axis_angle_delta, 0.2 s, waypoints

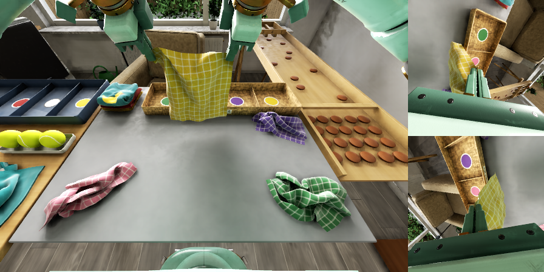R 605 -70 1060, 48 8 -88, -88 5 -47, 2. L 602 138 1061, 48 -9 -87, 88 5 48, 2. Base. Head 0 52. Camera 216 0 1206, 62 0 -78, 0 -100 0

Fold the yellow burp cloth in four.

right position: 0.0 0.0 0.0; gripper: 0.0
left position: 0.0 0.0 0.0; gripper: 0.0
base: 0.0 0.0 0.0
head: -0.1 0.0
